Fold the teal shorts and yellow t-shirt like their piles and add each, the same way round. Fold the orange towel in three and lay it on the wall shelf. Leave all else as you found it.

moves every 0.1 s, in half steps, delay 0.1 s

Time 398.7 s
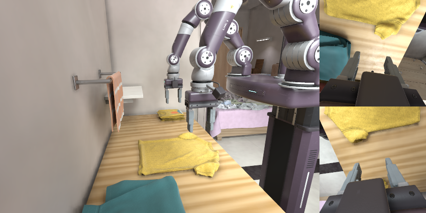C516 R516560485500600500401500485060e553444489 L531559385500600500599500515060e568444392

R503502501 B504500500
B515500500
B529500501
B537500501
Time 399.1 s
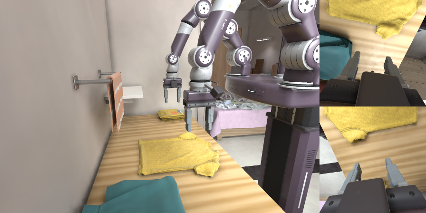C516 R511559484500600499401499485060e547444488 L526559384499600500599501515060e562444391

B537499501
B528499501
B513500501
hold
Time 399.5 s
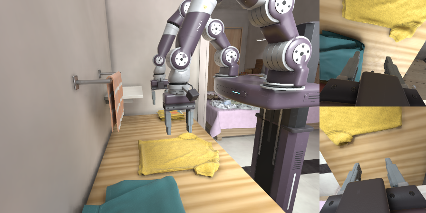C516 R497560482501600500401500485060e535444486 L512560382500600500599500515060e550444389

hold
hold
hold
hold
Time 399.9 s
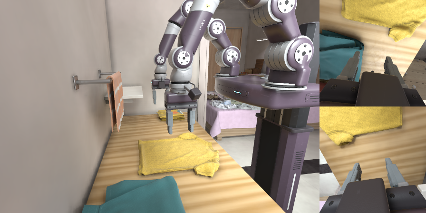C516 R498560482500600500401500485060e535444486 L513559382500600500599500515060e550444389

hold
hold
R513504477500512500503 L503500489
R523510454500524500500 L502502478
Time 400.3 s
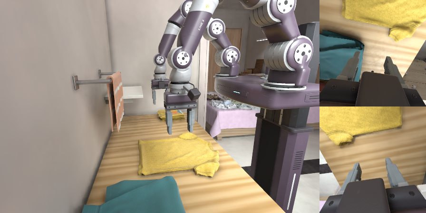C516 R499560480500600499401500488061e535444485 L513559381500600500599500515060e550444388

R530512444500530500497 L503502476
R532512445500530500500 L505502475
R531512448500530500500 L503502476
R529512447500528500500 L504502478
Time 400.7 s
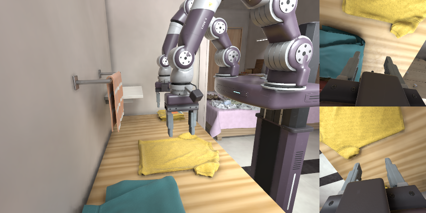C516 R506562466500600500401500513058e537444477 L514559375500600500599500515060e551445385

R528512445500528500500 L504502478
R530512446499530498500 L503502476
R530512446497530499500 L503502476
R530514446498528501500 L503502476
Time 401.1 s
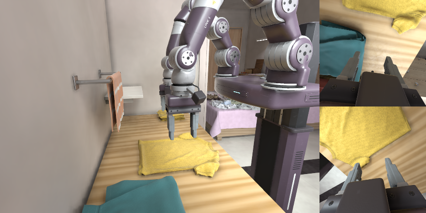C516 R512565454500600500406500535058e540445469 L514559370500600500599500515060e551445382

R530514446500528500500 L503502476
R530512446499530498500 L504502478
R529512447499530498500 L504502478
R529512447498528501500 L503502476
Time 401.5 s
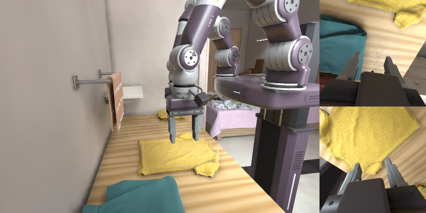C516 R517567444500600501415500553058e542447460 L515559365500600500599500515060e552445379

R529512447498528501500 L503502476
R530512446500528500500 L503502476
R530512444499530498500 L504502478
R528512445497530499500 L504502478
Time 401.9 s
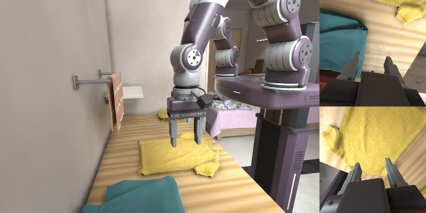C516 R524569430500600501431500572058e546450452 L515559359500600500599500515060e552446376

R529514447498528501500 L504502478
R529512447500528500500 L503502476
R529512447499528498500 L503502476
R528514445497530499500 L504502478500502500500
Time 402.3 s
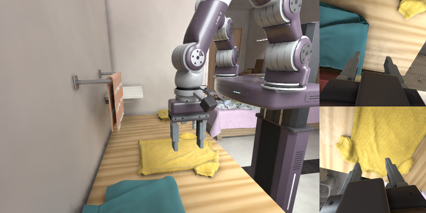C516 R530571419500600501446499584058e550453444 L516559354500600500599500515060e553447373

R523524450498530501500 L503502480
R519534454500530500500 L502502483
R518538457500532500500 L503502485
R517538455498532501500 L505502484
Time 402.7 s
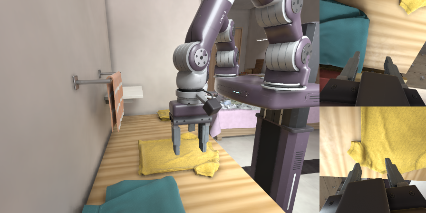C516 R534577409500600501467499594058e553460436 L516559350500600500599500515060e553448370

R519540454498532501500 L505502484
R520540456497532499500 L502502483
R517538455497532499500 L502502483
R515538456498532501500 L503500485
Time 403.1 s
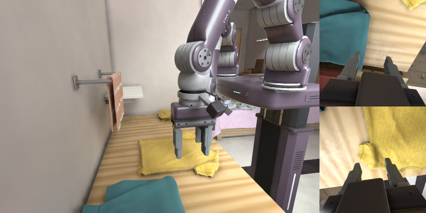C516 R538585398500600501491499600058e555469429 L517559345500600500599500515060e554448368

R517538455498530501500 L503500485
R517536459498528501500 L503502485
R509524475498518501500 L504502491
hold
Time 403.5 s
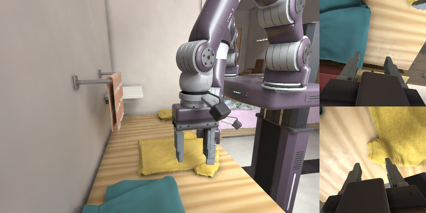C516 R541592390500600501511499599058e558477424 L518559342500600500599500515060e554449366

R501502502
hold
hold
hold
R498522501
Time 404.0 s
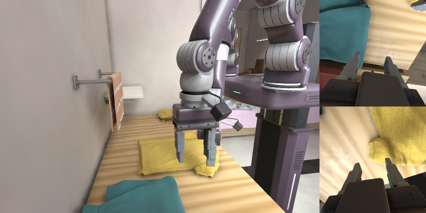C516 R541592390500600500511500599058e558477424 L518559342500600500599500515060e554449367

R496544502
R496550500499500498500
R497548499
R498548501 L501502502
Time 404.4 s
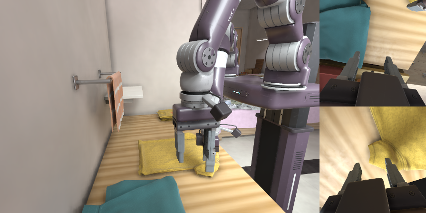C516 R540601390501600500511500599058e556486423 L518559342500600500599500515060e554449367

R501544502
R501528502
hold
hold
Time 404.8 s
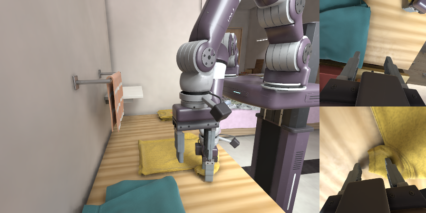C516 R540607390501600500511500599058e556491422 L518559342500600500599500515060e554449366

hold
hold
R501506502
R501508502
R501508502
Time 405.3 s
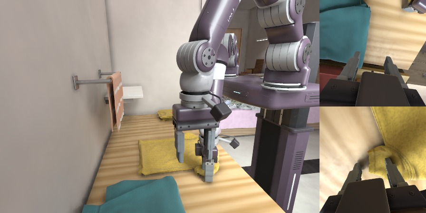C516 R540608390501600500511500599058e556492422 L518559342500600500599500515060e554449366

R501508502
R501508502
R501510502
hold
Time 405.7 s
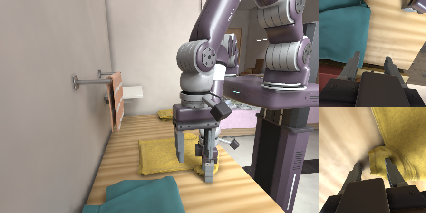C516 R540608390501600500511500599058e556492422 L518559342500600500599500515060e554449366

R501508502
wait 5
R501508502498500501460
R503508505498500501460
R502508508498500501460
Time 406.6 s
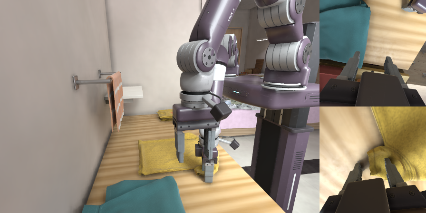C516 R540608390500600501511499599026e556492422 L518559342500600500599500515060e554449366

R502508508
R502508508
R501508511
R502508512
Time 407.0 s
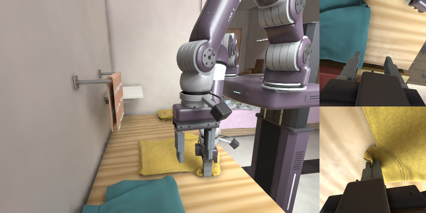C516 R540608391500600500511500599005e555491422 L518559342500600500599500515060e554449366

R503508514
R504510512
hold
hold
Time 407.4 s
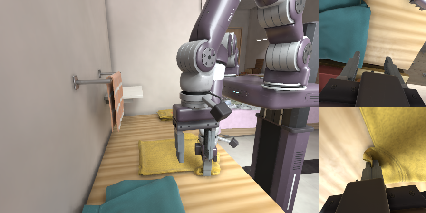C516 R540608392500600500511500599005e555491422 L518559342500600500599500515060e554449366

R504508507
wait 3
R501492511496498500500
R499476516491494500500
R498466514488494499500
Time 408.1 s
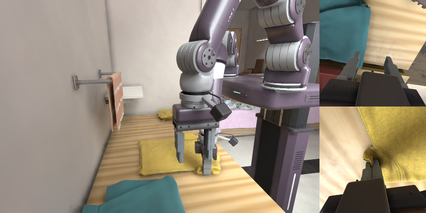C516 R540606394500600496509504600005e555487424 L518559342500600500599500515060e554449366

R500464513488494499500
R499464512489492501500
R498464514489492501500
R498470522488492499500
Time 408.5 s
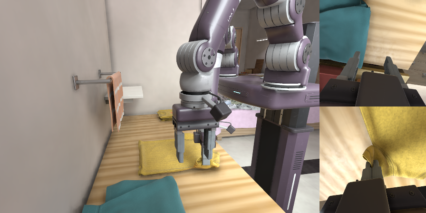C516 R540597396500599487503513599005e554477428 L518559342500600500599500515060e554449366

R497476529486490498500
R495478534486488498500
R495478534486488498500
R498480535486488498500
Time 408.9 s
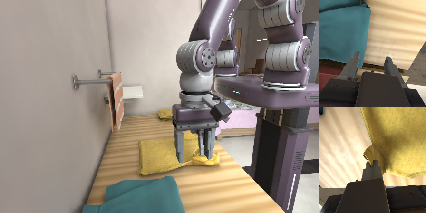C516 R538591402502597476496524597004e554473441 L518559342500600500599500515060e554449366

R498482535484488499500
R497490538486488498500
R497498542486488498500
R495504543485488497500
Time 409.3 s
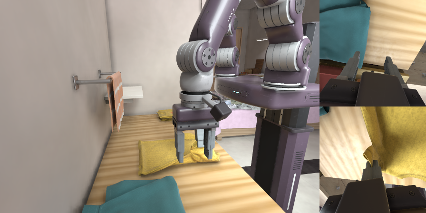C516 R537588411505594465488535593004e556474455 L518559342500600500599500515060e554449366

R494504541485488497500
R494504541486488498500e489510540
R494504541486488498500e481506533
R495514539487490496500e475514526
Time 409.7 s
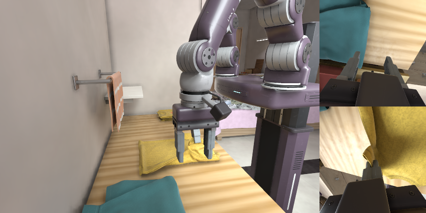C516 R535588419511589455480546587004e554476465 L518559342500600500599500515060e554449366

R494522537487492496500e469520523
R495524534485492497500e467526524
R495526534485492497500e468530526 Le502502499
R495526534487492496500e464530526
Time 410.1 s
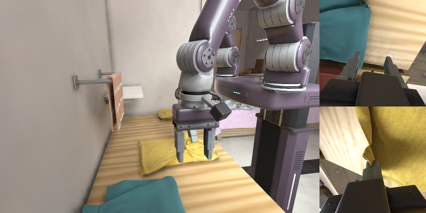C516 R534594428518582446476557579004e547482470 L518559342500600500599500515060e554449367

R494524532487492496500e461530525 Le499500498
R494528528487494498500e465532523 Le498500496
R495530525490496498500
R499532523492496497500
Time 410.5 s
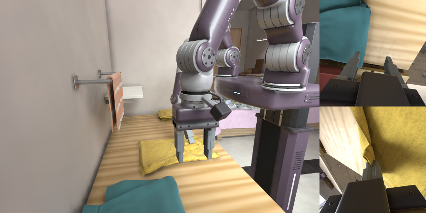C516 R532599433522577440475564573004e540489475 L517559342500600500599500515060e554449367

R498530522492496497500
R498520513
hold
hold
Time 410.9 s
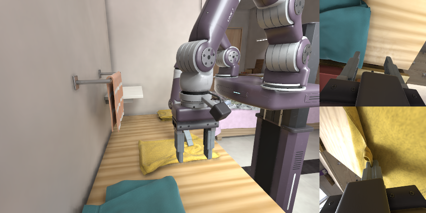C516 R532602436524575438474567570004e537494478 L517559342500600500599500515060e554449367

R503502501
hold
L497504506500496500496
R501502502 L486510525500484500500
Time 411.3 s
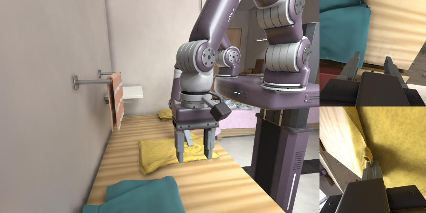C516 R532602436524575438474566570004e537494478 L517560343500600500599500516058e554449367

R502502504 L479516542500474500500
L476518549500472500500
R502500504 L474518550500472500500
R502500504 L474518550501470502500
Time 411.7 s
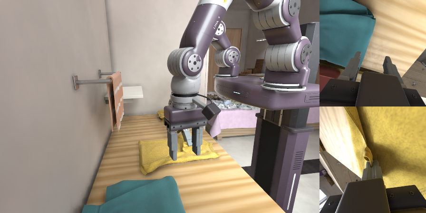C516 R532602437524575438474566570004e537494478 L511563353501600500593499536056e549451372

R502502504 L476518549501470502500
R502502504 L476518549500470500500
R502502504498498501500 L474518550500472500500
R500502504 L474518550500472500500
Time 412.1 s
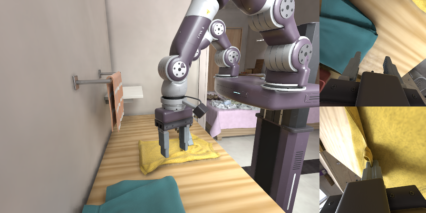C516 R532602438524575438474567570004e537494479 L505567363500600500583500556056e544454378

L474518550501470502500
R502502504 L476518549499470503500
L476518549500472500500
R502502504 L474516550500472500500
